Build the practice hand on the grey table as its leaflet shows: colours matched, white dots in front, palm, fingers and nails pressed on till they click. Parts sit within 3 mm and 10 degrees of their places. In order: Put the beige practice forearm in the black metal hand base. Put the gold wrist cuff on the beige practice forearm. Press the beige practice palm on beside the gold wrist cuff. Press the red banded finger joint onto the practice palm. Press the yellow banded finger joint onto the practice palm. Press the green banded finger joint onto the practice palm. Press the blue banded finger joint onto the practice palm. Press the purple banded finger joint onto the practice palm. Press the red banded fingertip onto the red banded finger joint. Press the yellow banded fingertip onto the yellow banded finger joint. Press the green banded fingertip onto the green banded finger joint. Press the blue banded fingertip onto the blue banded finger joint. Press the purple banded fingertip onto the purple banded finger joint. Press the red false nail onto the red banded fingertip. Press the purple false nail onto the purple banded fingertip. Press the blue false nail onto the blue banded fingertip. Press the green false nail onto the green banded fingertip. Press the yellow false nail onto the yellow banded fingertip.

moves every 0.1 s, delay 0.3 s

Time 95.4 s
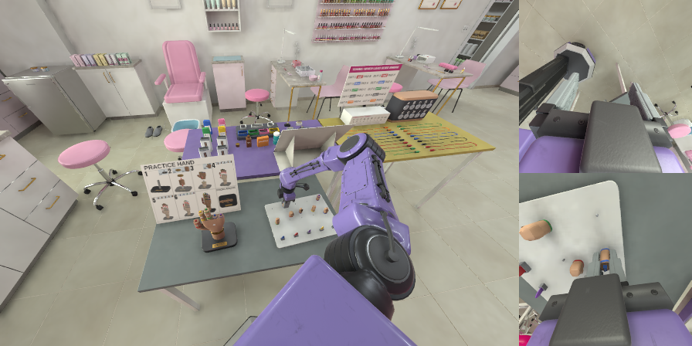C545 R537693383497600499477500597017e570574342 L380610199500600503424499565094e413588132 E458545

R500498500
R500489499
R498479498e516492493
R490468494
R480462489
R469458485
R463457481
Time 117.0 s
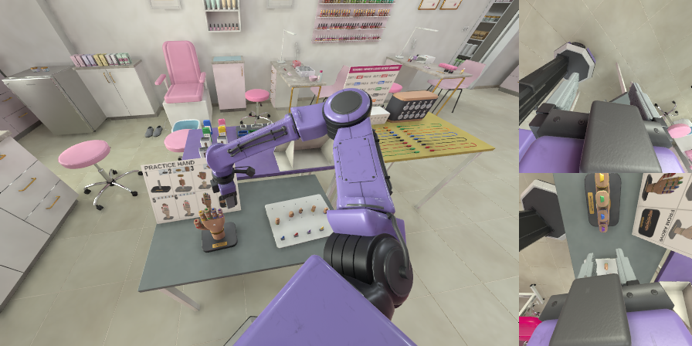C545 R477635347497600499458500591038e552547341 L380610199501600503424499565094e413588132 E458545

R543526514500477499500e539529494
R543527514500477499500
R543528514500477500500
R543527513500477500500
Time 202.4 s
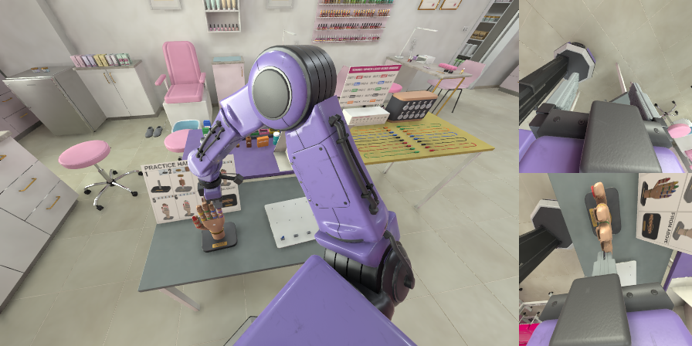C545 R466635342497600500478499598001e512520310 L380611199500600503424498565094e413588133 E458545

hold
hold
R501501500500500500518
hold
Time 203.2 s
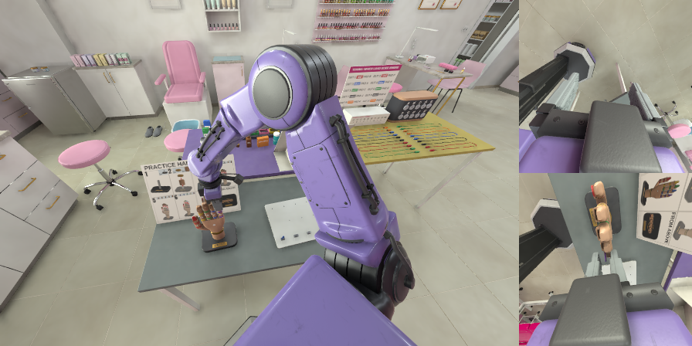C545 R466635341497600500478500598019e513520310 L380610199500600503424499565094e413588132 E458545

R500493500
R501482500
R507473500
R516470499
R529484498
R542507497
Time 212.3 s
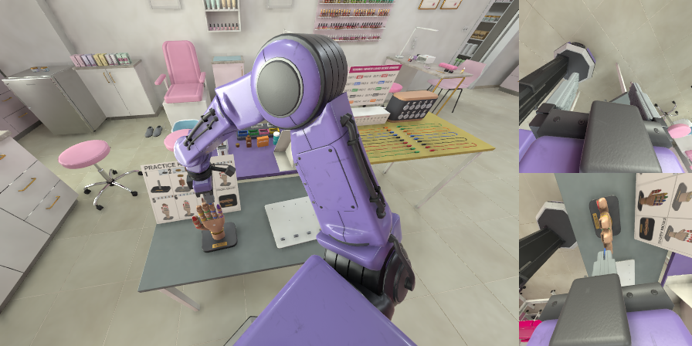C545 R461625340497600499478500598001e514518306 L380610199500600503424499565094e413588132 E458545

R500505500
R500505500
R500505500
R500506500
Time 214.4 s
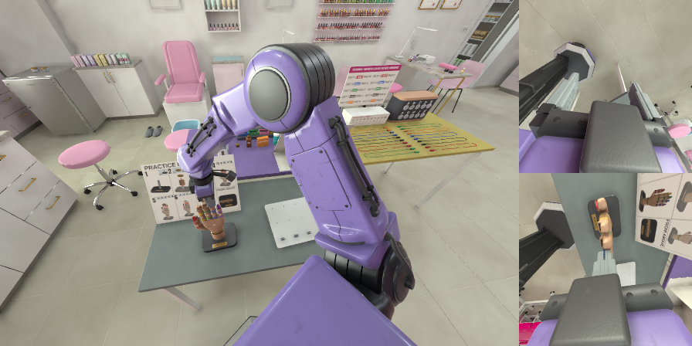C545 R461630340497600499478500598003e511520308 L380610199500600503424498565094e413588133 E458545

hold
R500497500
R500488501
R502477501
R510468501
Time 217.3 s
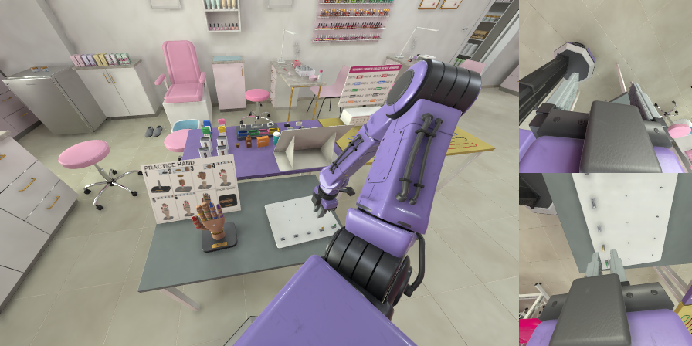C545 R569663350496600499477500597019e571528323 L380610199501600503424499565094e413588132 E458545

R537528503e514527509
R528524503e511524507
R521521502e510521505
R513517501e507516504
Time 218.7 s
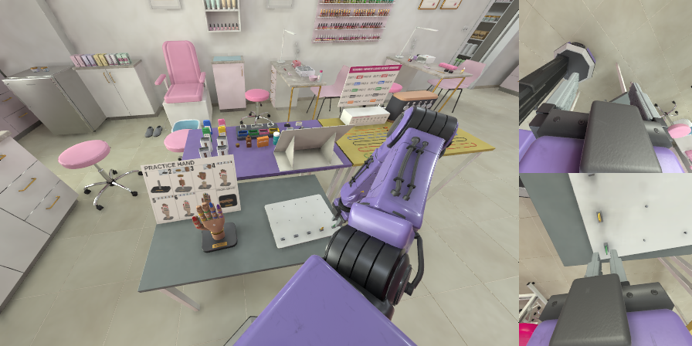C545 R593684352497600499477500597019e585549329 L380611199500600503424499565094e413588132 E458545

R499515501
R500512500
R500508499
R500504500
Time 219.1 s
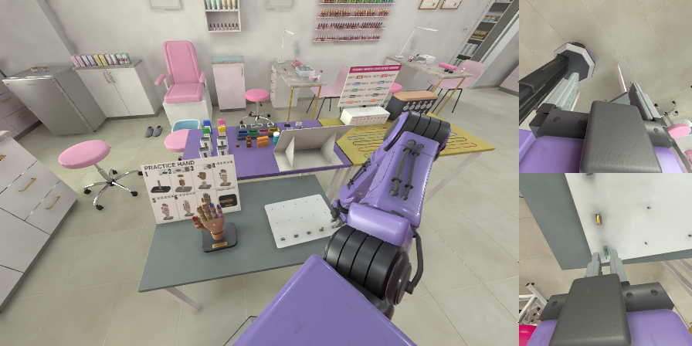C545 R593688353497600499477500597019e585553330 L380611199500600503424499565094e413588132 E458545

R500502500
hold
hold
R500500500500499500500
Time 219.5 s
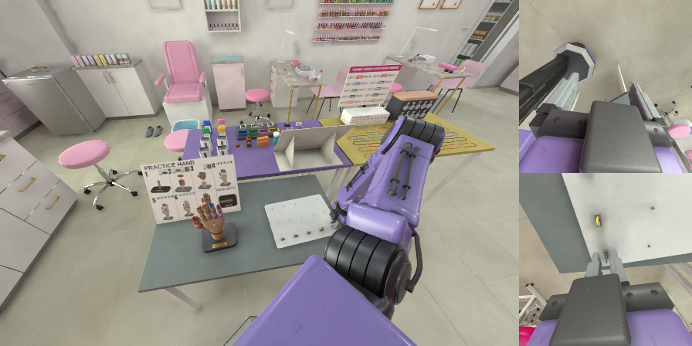C545 R593691353497600499477500597019e585556331 L380611199500600503424499565094e413588132 E458545

hold
hold
R500500500500500500481
hold
hold
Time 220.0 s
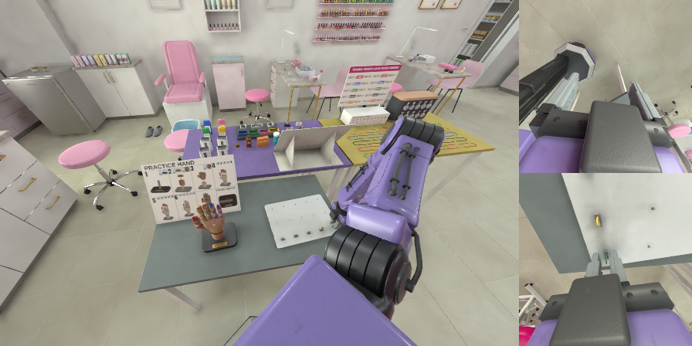C545 R593691353497600499477500597019e585556331 L380611199500600503424499565094e413588132 E458545

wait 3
R499498500
R499488500
R496476499
R485465499
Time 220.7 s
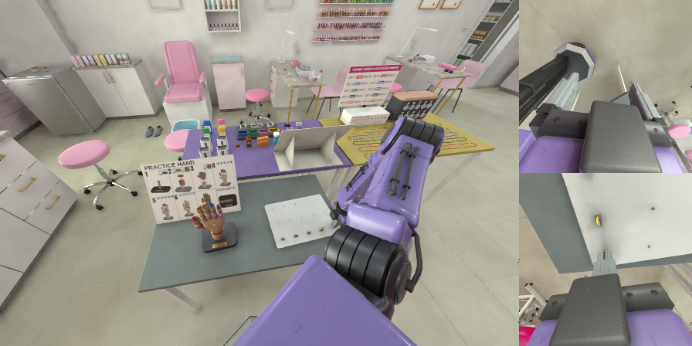C545 R593691353497600499477500597001e585556331 L380611199500600503424499565094e413588132 E458545

R472459497
R460458496
R453460496
R449462496
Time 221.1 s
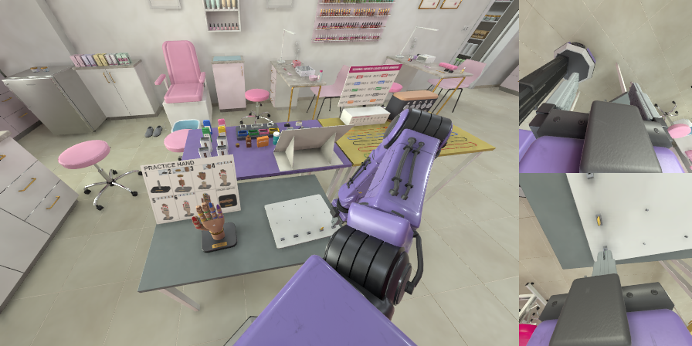C545 R591684352497600500477500597001e583549330 L380610199500600503424499565094e413588132 E458545

R447463495
R445464495
R444467495
R443468494
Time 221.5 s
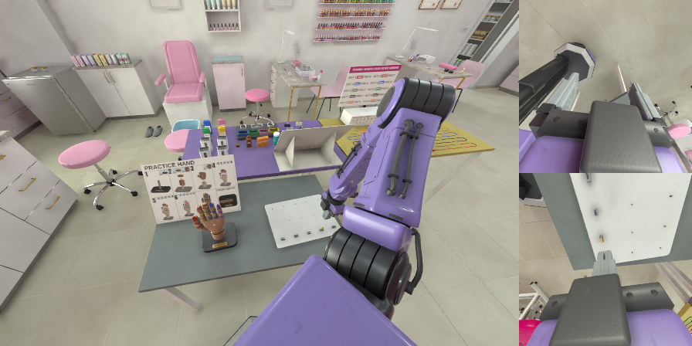C545 R575668351497600500477499597001e571534328 L380611199500600503424499565094e413588132 E458545

R443469493
R443468493
R444468493499501501500
R443469493
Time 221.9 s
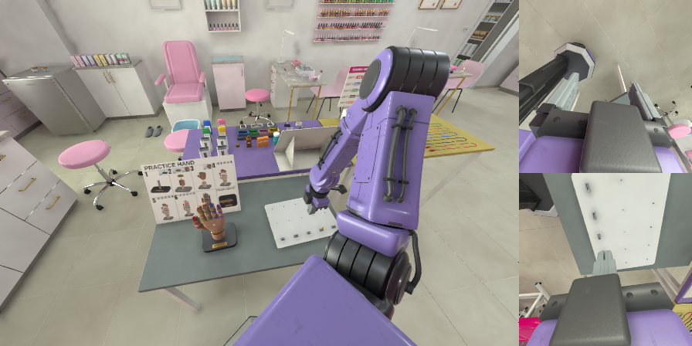C545 R555656350497600500477500597001e555522323 L380611199500600503424499565094e413588132 E458545

R443470493
R442471493
R441472493
R439472493e475492475
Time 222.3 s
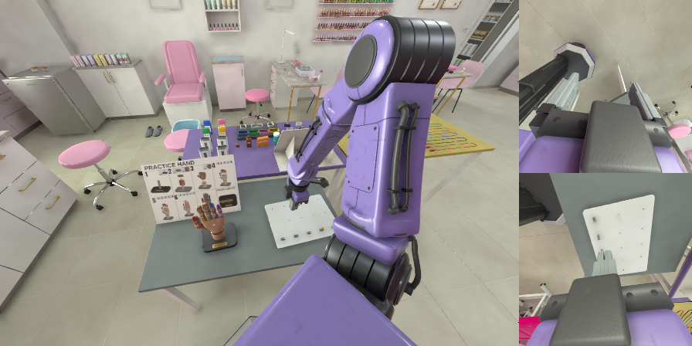C545 R535644347497600500478500597001e543514314 L380611199500600503424499565094e413588132 E458545

R438471494e475495476
R439471495e477497480
R440472496e480499485
R440473495e480500488
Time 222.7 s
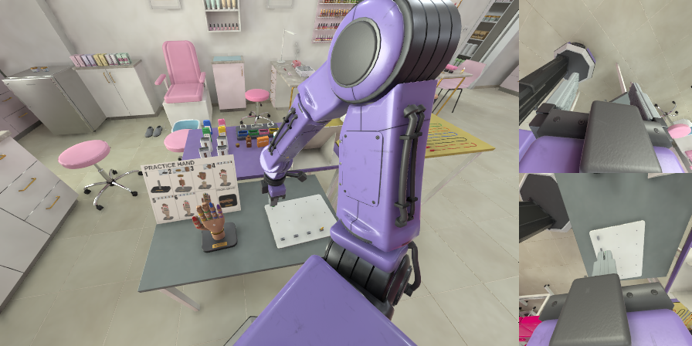C545 R513633344497600500478500597001e534510304 L380611199500600503424499565094e413588132 E458545

R439475493e479503489
R439477493e478505492
R441479494e477507494
R445482494e477508497
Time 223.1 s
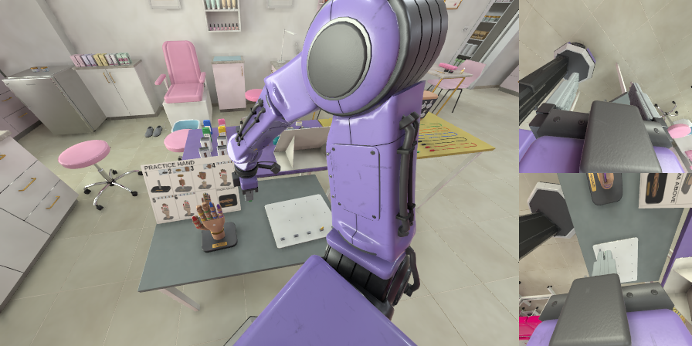C545 R492623343497600500478500597001e525509297 L380610199500600503424499565094e413588132 E458545

R449485495500501500500e478509499
R456491496e479510501
R463496497e481511502
R473503498e484510503
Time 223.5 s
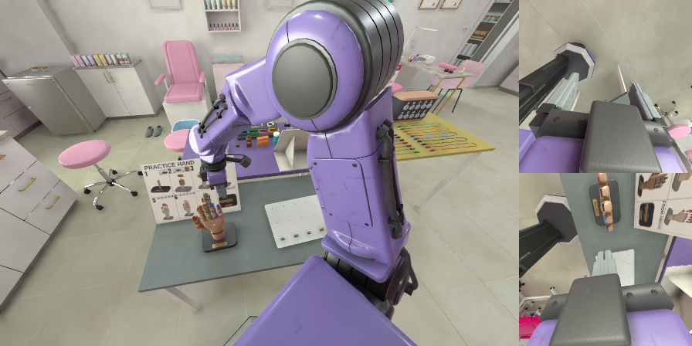C545 R470615340497600499478500597001e517511294 L380610199500600503424499565094e413588132 E458545

R481508498e487509503
R490511499
R496512499
R500511499
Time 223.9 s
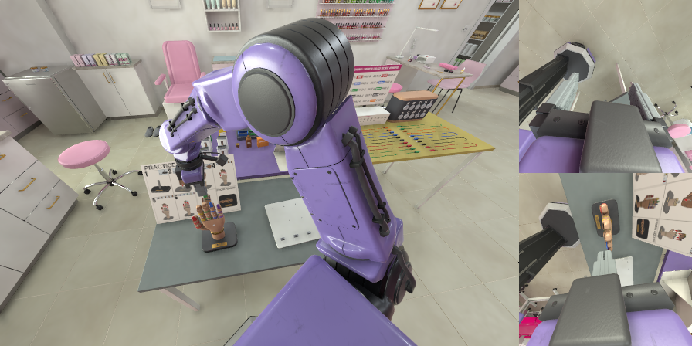C545 R456613339498600499478500598001e509515295 L380610199500600503424498565094e413588132 E458545

R501510500500500501500
R500507500
R500505500
hold
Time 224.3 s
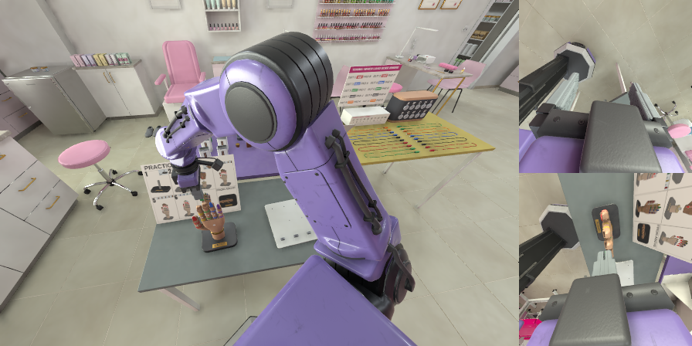C545 R453617338498600499478500598001e506517296 L380610199500600503424499565094e413588132 E458545

hold
hold
hold
hold
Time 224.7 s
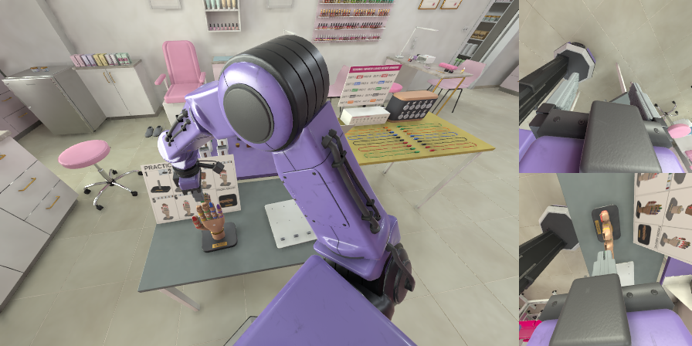C545 R453619338497600499479500598001e506518296 L380610199500600503424499565094e413588132 E458545

R500501500
R500503500
R500505500
R500506500
R500506500
R501506500
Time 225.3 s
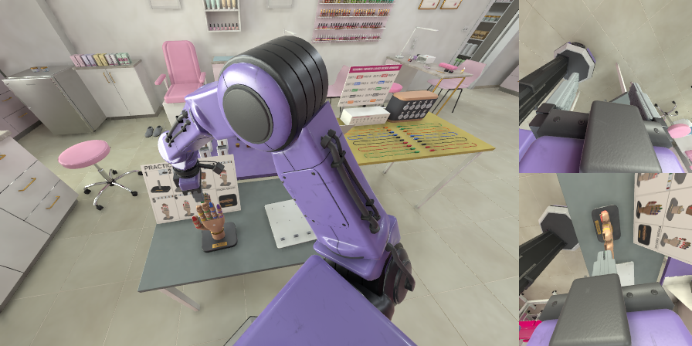C545 R453620338497600499479500598001e506518296 L380610199500600503424499565094e413588132 E458545

R501506501
R500506501
R500505500
R500505500
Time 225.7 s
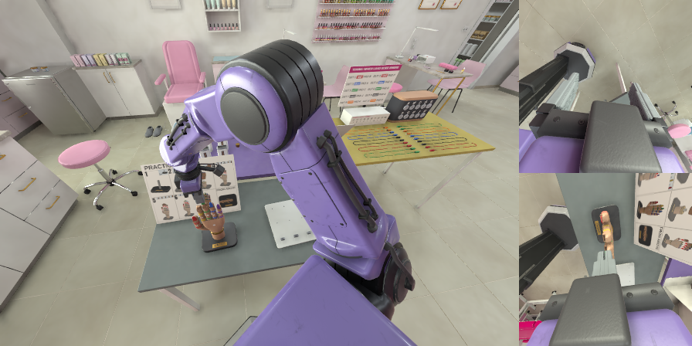C545 R453622338497600499479500598001e505519297 L380610199500600503424499565094e413588132 E458545

R500506500
R500506500
R500506500
R501505500
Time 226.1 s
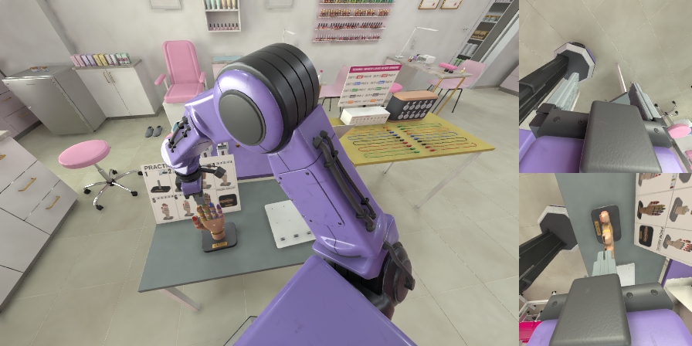C545 R453624338497600499478500598001e504520298 L380610199500600503424499565094e413588132 E458545

R501506500
R500506500
R500506500
R500506500
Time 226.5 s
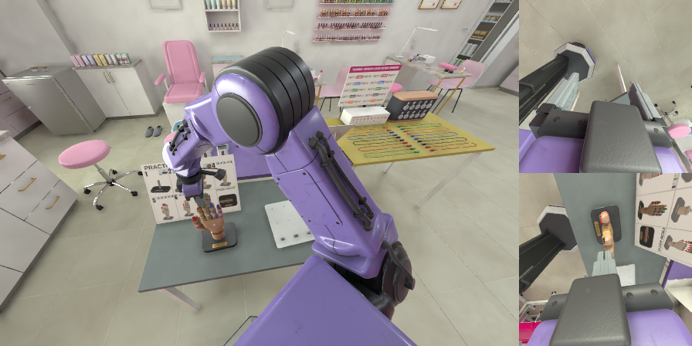C545 R453626338497600499479500598001e503520298 L380610199500600503424499565094e413588132 E458545

R500507500
hold
R500506501
R499504501
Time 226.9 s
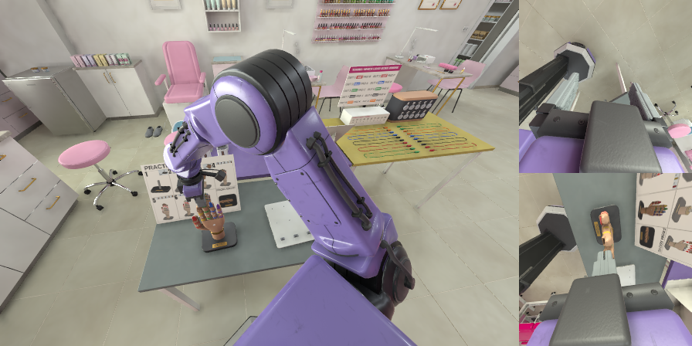C545 R453627339497600500479500598001e502521299 L380610199500600503424498565094e413588133 E458545

R499503501
R499502500
R500501500
hold
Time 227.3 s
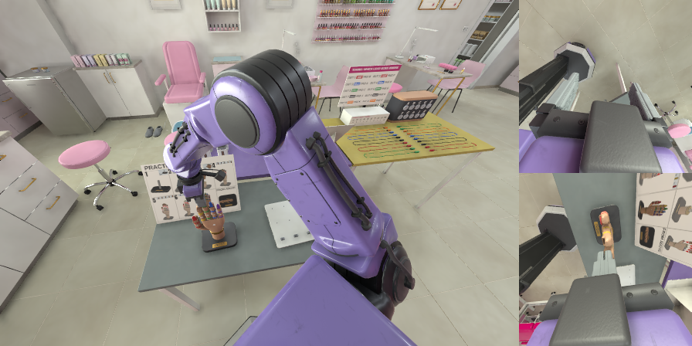C545 R453627339497600500479500598001e502521299 L380610199500600503424498565094e413588133 E458545

hold
R500501500500500500518
hold
hold
hold
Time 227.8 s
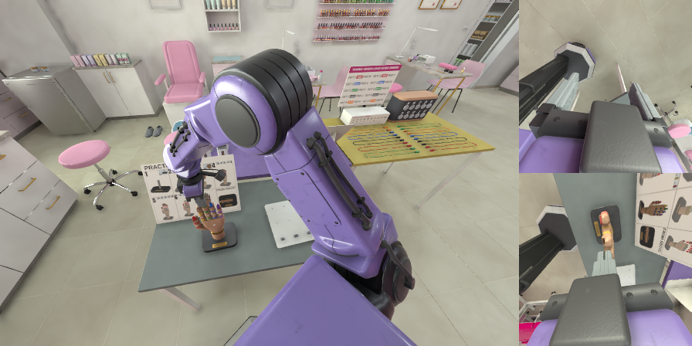C545 R453627338497600499478500598001e503521299 L380610199500600503424499565094e413588132 E458545

R500500500
hold
R500498500
R500489500
R502479500
R511470501
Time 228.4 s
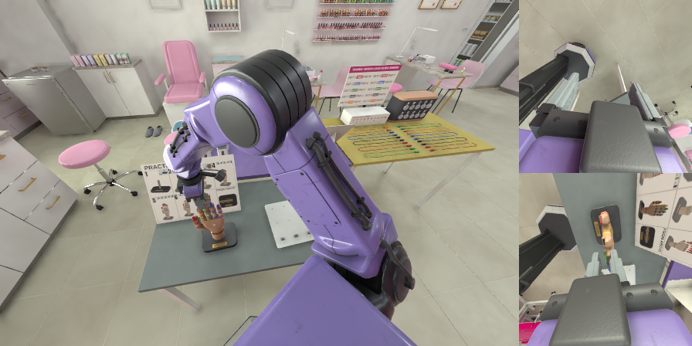C545 R453628338497600499478500598019e503521299 L380610199500600503424499565094e413588132 E458545

R523468502
R538481503
R550499505e527484496
R557513506e525488501
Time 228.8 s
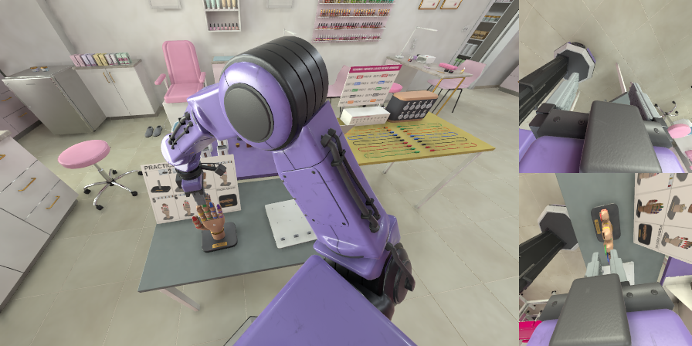C545 R456620338497600500478500598019e506518297 L380610199501600503424499565094e413588132 E458545

R559519507e524491505
R559522506e523494508
R559524505500499499500
R559525504
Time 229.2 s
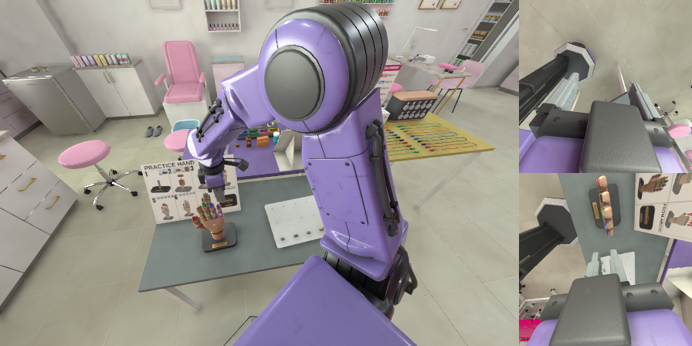C545 R473619340496600500479500598019e516512296 L380610199501600503424499565094e413588132 E458545

R558526505
R558527505
R558528505
R558529504
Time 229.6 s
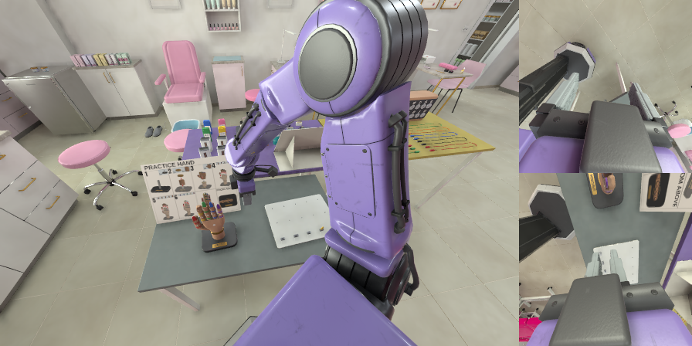C545 R495628342497600499478500597019e525510300 L380610199501600503424499565094e413588132 E458545

R558529503
R556530503
R555531502
R554532503
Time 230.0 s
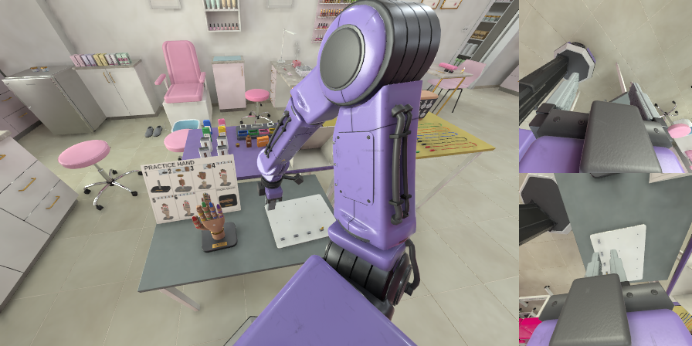C545 R516639344497600499478500597019e533511307 L380610199501600503424499565094e413588132 E458545

R554532504
R555532506
R555532507
R554533507
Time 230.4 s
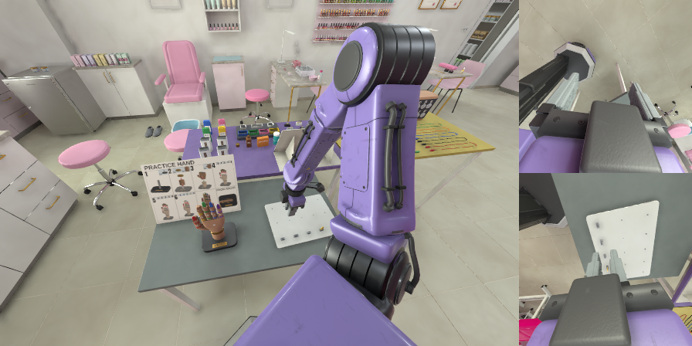C545 R536650345497600499477500597019e542516317 L380610199501600503424499565094e413588132 E458545

R552535507
R548535506
R543535505501499500500
R537532504
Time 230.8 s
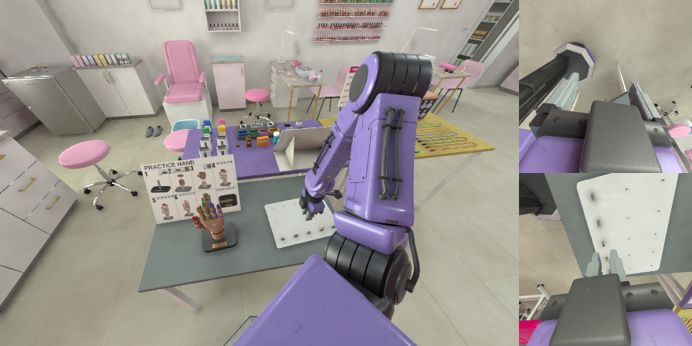C545 R556662347496600499478500597019e554525326 L380610199501600503424499565094e413588132 E458545

R531528503
R524523502
R518520501
R511516502
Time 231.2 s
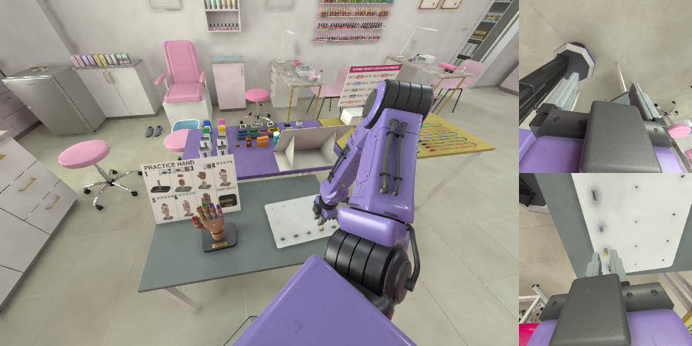C545 R571675348496600499477500597019e567537332 L380610199501600503424499565094e413588132 E458545

R506512501
R502507500
R501503500
hold
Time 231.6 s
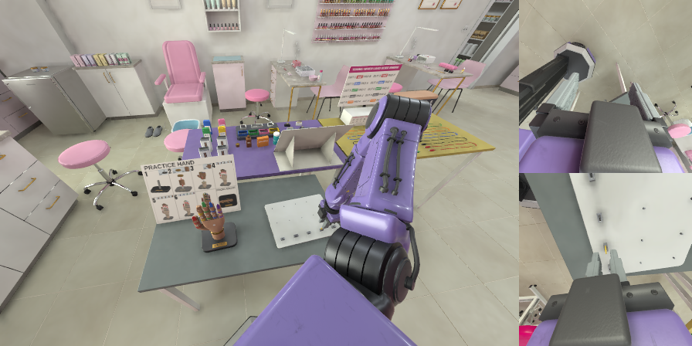C545 R577682349496600499477500597019e573545334 L380610199501600503424499565094e413588132 E458545

hold
R500506500
R499512500
R500516499
R501515499
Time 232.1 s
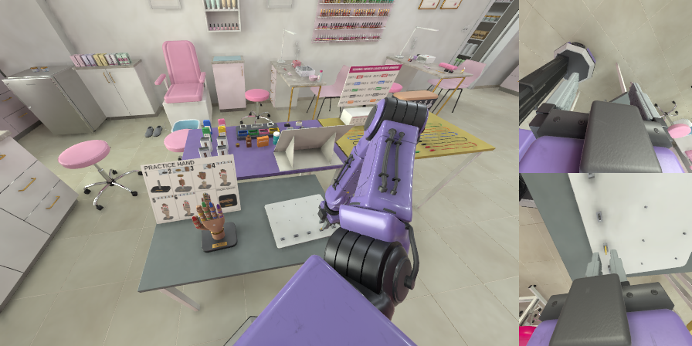C545 R577683349496600500477500597019e573547335 L380610199500600503424499565094e413588132 E458545

R501512500
R500508500
R500505500
R499502500
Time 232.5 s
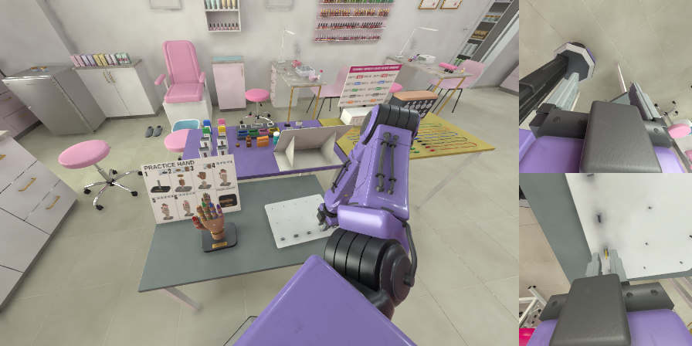C545 R577688349497600499477500597019e573551337 L380610199500600503424499565094e413588132 E458545

hold
hold
hold
hold
